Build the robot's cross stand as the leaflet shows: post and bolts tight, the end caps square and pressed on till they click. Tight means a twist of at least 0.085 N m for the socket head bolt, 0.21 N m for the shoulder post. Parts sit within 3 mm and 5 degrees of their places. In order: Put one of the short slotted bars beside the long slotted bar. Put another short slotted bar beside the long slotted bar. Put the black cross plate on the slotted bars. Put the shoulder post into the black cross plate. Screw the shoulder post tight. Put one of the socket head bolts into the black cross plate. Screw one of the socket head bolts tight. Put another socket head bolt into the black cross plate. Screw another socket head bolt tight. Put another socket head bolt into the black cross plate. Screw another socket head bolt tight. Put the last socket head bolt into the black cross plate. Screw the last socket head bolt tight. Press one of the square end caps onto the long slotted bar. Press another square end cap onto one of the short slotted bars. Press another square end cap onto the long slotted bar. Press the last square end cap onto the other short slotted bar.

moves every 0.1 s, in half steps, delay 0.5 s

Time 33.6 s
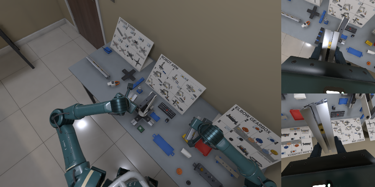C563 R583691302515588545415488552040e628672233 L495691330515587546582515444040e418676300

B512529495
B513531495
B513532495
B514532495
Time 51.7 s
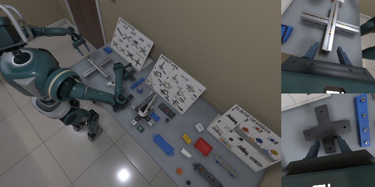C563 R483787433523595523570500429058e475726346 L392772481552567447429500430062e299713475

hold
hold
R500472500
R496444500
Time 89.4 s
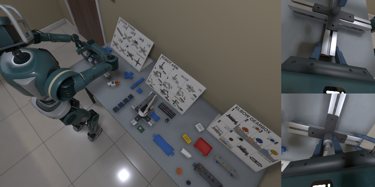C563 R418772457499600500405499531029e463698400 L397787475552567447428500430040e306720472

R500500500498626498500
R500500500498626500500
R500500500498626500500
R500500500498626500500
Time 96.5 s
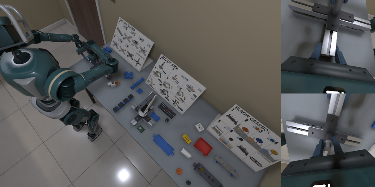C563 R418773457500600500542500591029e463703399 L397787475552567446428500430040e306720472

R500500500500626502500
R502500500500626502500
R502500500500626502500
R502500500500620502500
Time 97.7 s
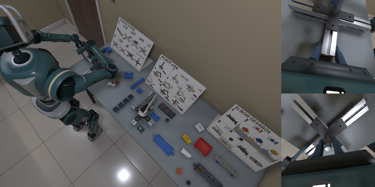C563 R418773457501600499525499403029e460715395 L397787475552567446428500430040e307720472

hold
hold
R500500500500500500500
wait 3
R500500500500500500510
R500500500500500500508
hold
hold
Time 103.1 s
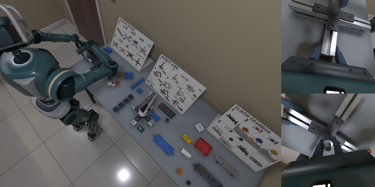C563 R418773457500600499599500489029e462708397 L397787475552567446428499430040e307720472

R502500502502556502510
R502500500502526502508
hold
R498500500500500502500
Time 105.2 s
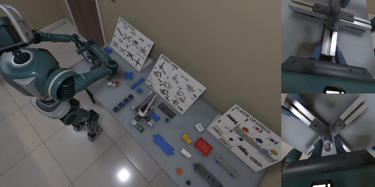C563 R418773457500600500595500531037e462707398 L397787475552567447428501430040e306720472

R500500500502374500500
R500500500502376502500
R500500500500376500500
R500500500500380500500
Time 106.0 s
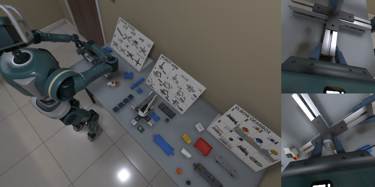C563 R418773457500600500448500586037e463700399 L397787475552567447428501430040e306720472

hold
R502500500500508500500
R502500500500550500500
R502500500500596500500
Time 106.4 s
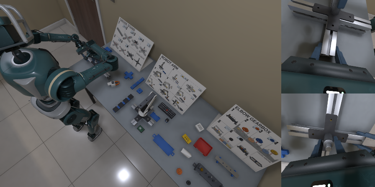C563 R418773457500600500406500535033e463698400 L397787475552567447428501430040e306720472

R502500500498622500500
R502500500498628500500
R500500500498628500500
R500500500498626500500
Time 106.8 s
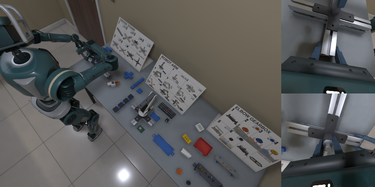C563 R418773457500600500405500532029e463698400 L397787475552567447428500430040e306720472

R500500500498626500500
R500500500498626500500
R500500500498626500500
R500500500498626500500
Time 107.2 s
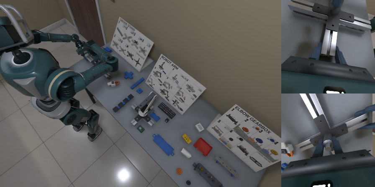C563 R418773457500600500455500589029e463701399 L397787475552567446428500430040e306720472

R500500500498626502500
R500500500498624502500
R500500500498624502500
R500500500500626502500
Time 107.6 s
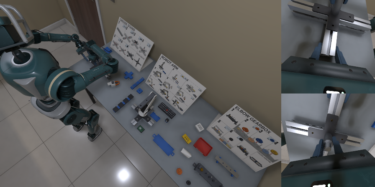C563 R418773457500600500542500591029e463704398 L397787475552567446428500430040e306720472

R500500502500628502500
R502500502498626502500
R502500502500626502500
R502500502500626502500
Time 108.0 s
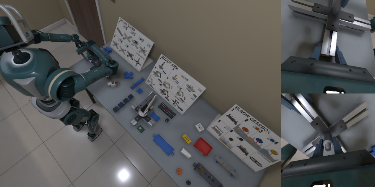C563 R418773457500600500597500525029e462707397 L397787475552567446428500430040e306720472

R502500502500626502500
R502500502500618502500
R502500502500580502500
hold
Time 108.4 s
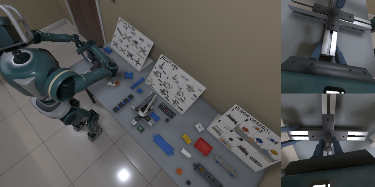C563 R418773457501600500580499440029e461711396 L397786475552567447428500430040e306720472

R500500500
hold
R500500500500504500511
hold
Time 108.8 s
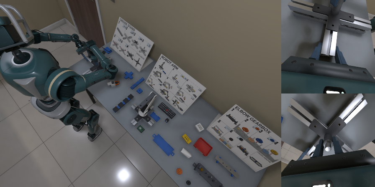C563 R418773457500600500507500400029e460716395 L397787476552567447428501431040e306720472

hold
hold
R498496500
R500472500
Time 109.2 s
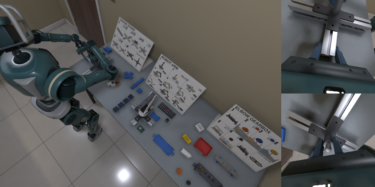C563 R418773457500600500493500400029e460717394 L397787476552567446428501431040e306720472

R500446500
R502426500
R504424498500498500484
R519444488500488498500
R536472477497476494500
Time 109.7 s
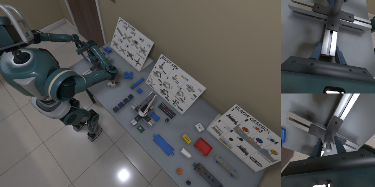C563 R418773457500600500491500400040e460717394 L397787476552567447428501431040e306720472

R559500463495460492500
R578516453497448490500
R595526443497438488500
R603528436497432486500
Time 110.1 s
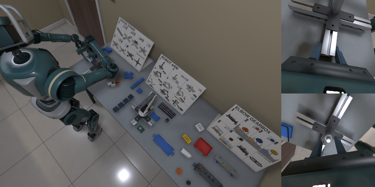C563 R418760457500600500492500400035e462711396 L397787476552567447428501431040e306720472

R606530434495428484500
R607530436495428484500
R607528436495428484500e542472408
R605528436497428486500e535470404
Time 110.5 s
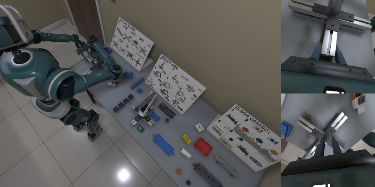C563 R429758450505600499518498402024e469708389 L397787476552567447428501431040e306720472

R605528438497428486500
R605530438497428486500
R605528438495428484500
R603528438495428484500
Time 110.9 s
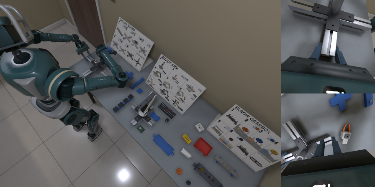C563 R451764436515599501562491422024e480705371 L397787476552567447428501431040e306720472

R599528441497432486500
R589530446497438488500
R563532462497456490500
R534532479499474494500
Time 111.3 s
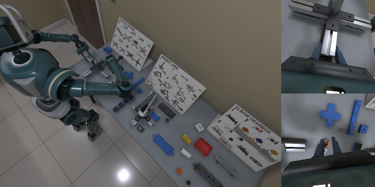C563 R473770423523597508591481463024e486699351 L397787476552567447428501431040e306720472

R513522493
hold
hold
hold
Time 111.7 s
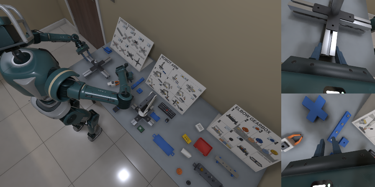C563 R493776411526595517595472510024e486695333 L397787476552567447428501431040e306720472

hold
R500506500491500511500
R500514498482500522500
R500518498477500530500
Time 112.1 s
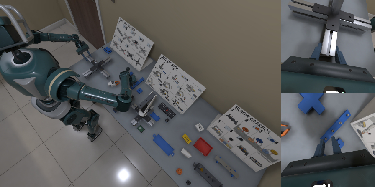C563 R498780408527594520593470521024e486695330 L397787476552567447428501431040e306720472

R500520498477500532500e504506544
R500516500482500526500e504502542
R498514500489500515500e500508526
R498516498495500509500e499510516
R500520498496500504500
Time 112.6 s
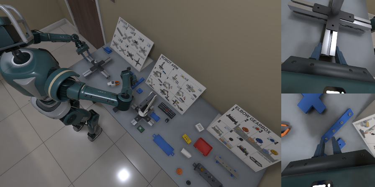C563 R498781408520597514595478522024e486696333 L397787475552567447428501431040e306720472

R502514500
R500506500500500500476
hold
R500500500
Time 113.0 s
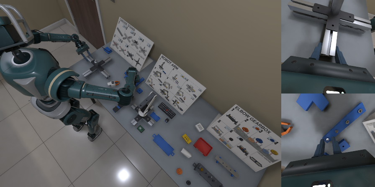C563 R498785408502600501597498524024e487697340 L397787476552567447428501431040e306720472

hold
hold
hold
R500478500
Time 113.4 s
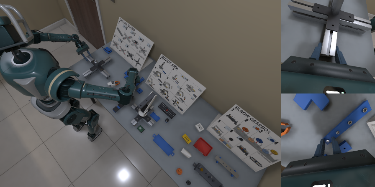C563 R498788407500600500597500524018e487698342 L397787476552567447428501431040e306720472

R498458500500498500500
R486448503502494498500
R470454507502490498500
R449468513504484498500
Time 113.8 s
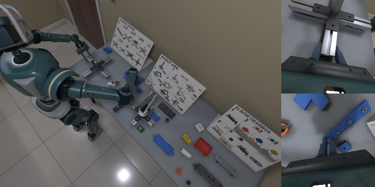C563 R498788407500600500597500524007e487698342 L397787476552567447428501431040e306720472

R429482518504476498500
R408488522506468495500
R394488526508464495500
R386486526508462495500
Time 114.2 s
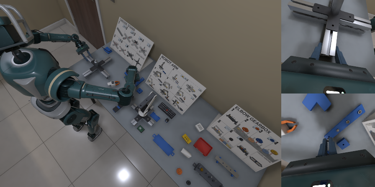C563 R496780408501600501596499527007e487696340 L397787476552567447428501431040e306720472

R384486527508462495500e500506540
R384486529508460495500e499508550
R386486528508460495500e495512559
R386486526510462495500e492516563
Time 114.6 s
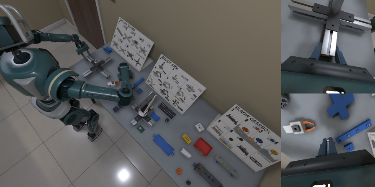C563 R480775412503600505590495544007e487695339 L397787476552567447428501431040e306720472

R384486529508462495500
R387488536504460496500
R392492546500460498500
R401498559492460501500
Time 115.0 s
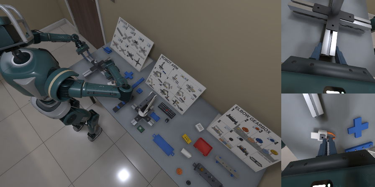C563 R456773418505599511574489567007e487696347 L397787475552567447428501431040e306720472

R410502570486460501500
R419506576482462502500
R426506573482466502500
R445504557484474501500
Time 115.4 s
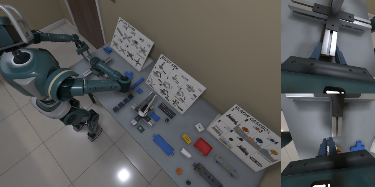C563 R432770425504599517551484584007e484700363 L397787475552567447428501431040e306720472

R463502537490482501500
R482502518496492500500
R495500507
hold
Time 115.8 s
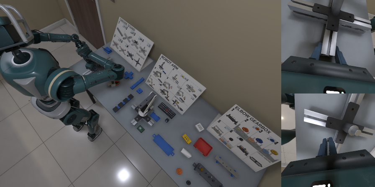C563 R414771439500600506526494596007e473703386 L397787475552567447428501431040e306720472

hold
hold
R500512500
R500524500
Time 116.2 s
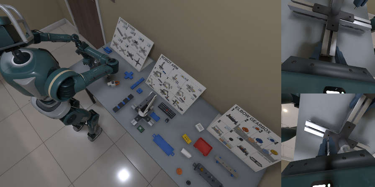C563 R407771446500600500516500599007e463703398 L397787475552567447428501431040e306720472

R500528500
R500522500
R500514500
hold
hold
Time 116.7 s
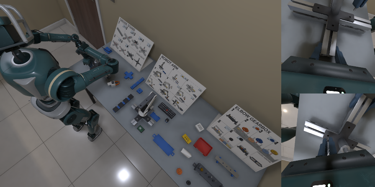C563 R407773446500600500516500599007e463704398 L397787475552567447428501431040e306720472

R500500500500500498500
hold
hold
hold
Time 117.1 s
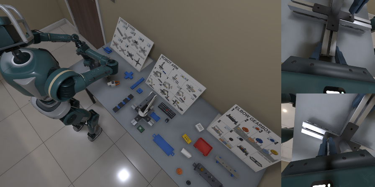C563 R407777446500600500516500599007e462706398 L397787475552567447428501431040e306720472

R500502500
R500506500500500502500
R500508500
R500508500
R500510500
R500510500
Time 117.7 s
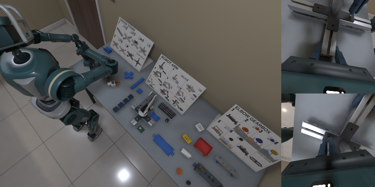C563 R407777446501600500516500599007e462706398 L397787475552567447428501431040e306720472

R500500500 L500500500500500500500
hold
hold
hold
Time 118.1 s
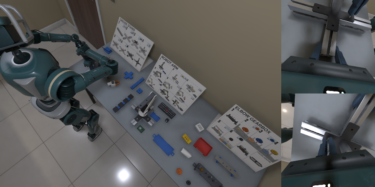C563 R407778446500600500516500599007e462707398 L397787475552567447428501431040e306720472

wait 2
R500498500500508500500
R502500502500550500500
R502502502500594500500
R502502500500620500500
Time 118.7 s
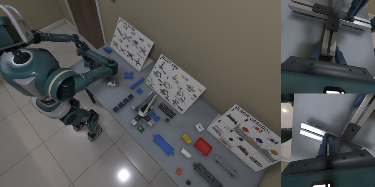C563 R407779446500600500516500599007e462707398 L397787475552567447428501430040e306720472

R500500502500624500500
R502500500500626500500
R502500502500626500500
R502500502500626500500
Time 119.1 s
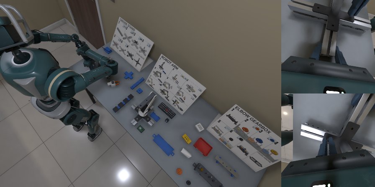C563 R407778447500600500529500596007e462708397 L397787475552567447428501430040e306720472

R502502502498626500500
R502502502500624500500
R502500502500622500500
R504500502500608500500
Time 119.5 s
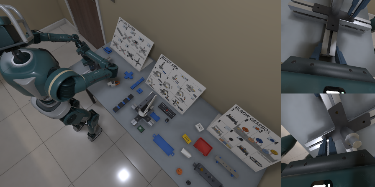C563 R407779446500600500592500539007e461713395 L397787476552567447428501430040e306720472

R504500502500586500500
R504500502500550498500
R502500502
hold
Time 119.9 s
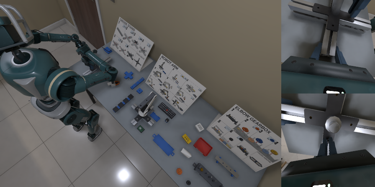C563 R407779446500600500588501453007e460719392 L397787476552567447428501430040e306720472

R502500502500500500500
R502500502500500500511
hold
hold
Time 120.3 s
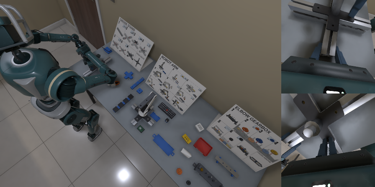C563 R407779446500600501545501411007e458724390 L397787476552567447429501430040e306720472

hold
R500500500500492500500
R498500500500450500500
R500500498500404500500
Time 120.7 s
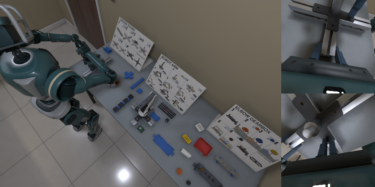C563 R408779447500600500543500410013e458724390 L397787476552567447428501430040e306720472

R500500498500380500500
R500500500500374500500
R498500500502374500500
R498500500502374500500
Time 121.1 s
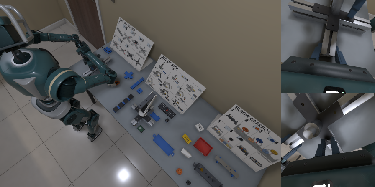C563 R408779447500600501545500411018e458724390 L397787476552567447428501430040e306720472

R500500498500374500500
R500498500500374500500
R500498500502376500500
R500500500502376500500
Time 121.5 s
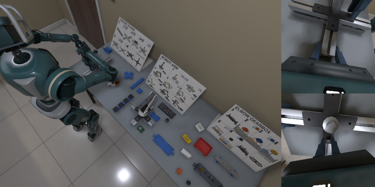C563 R408779447500600500595500467018e460718393 L397787476552567447428501430040e306720472

R500500500502374500500
R500500500500374500500
R500500500500374498500
R500500500500374500500
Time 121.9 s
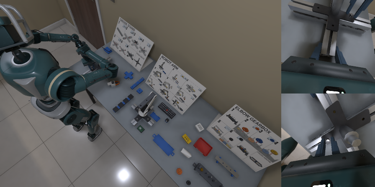C563 R408779447500600500584500554018e461712396 L397787476552567447428501430040e306720472

R500498500500374500500
R500498500502376500500
R500500500502376500500
R500500500500380500500
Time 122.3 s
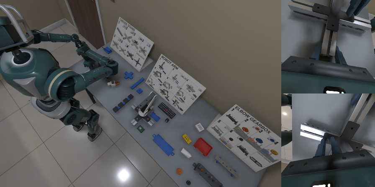C563 R408779447500600501511499599018e462707398 L397787476552567447428501430040e306720472

R500500500500408500500
R498500500500440500482
R500500498500472500500
R500500500500490500500
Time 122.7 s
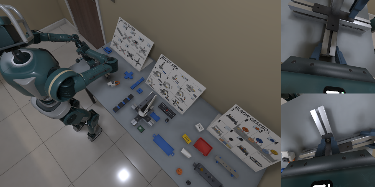C563 R408779447500600501429500570018e462702400 L397787476552567447428501430040e306720472

hold
R502500500500508500500
R502500500500550500500
R502500500500596500500
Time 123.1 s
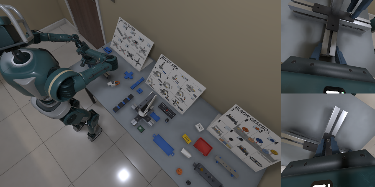C563 R408779447500600500401500511016e462699401 L397787476552567447428501430040e306720472

R502500500498622500500
R502500500498626500500
R502500500498626500500
R502500500500626500500
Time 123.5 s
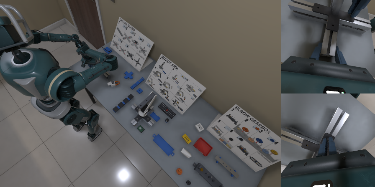C563 R408779447500600500400500508007e462699401 L397787476552567447428501430040e306720472

R502500500498626500500
R502500500498626500500
R502500500498626500500
R502500500500626500500
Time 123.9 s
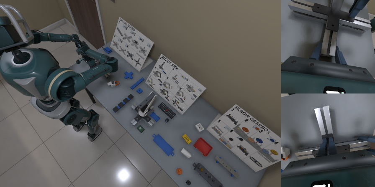C563 R408779447500600500434499575007e462703399 L397787476552567447428501430040e306720472

R502500500500626500500
R502500500498624500500
R502500500498624500500
R502500500498626500500
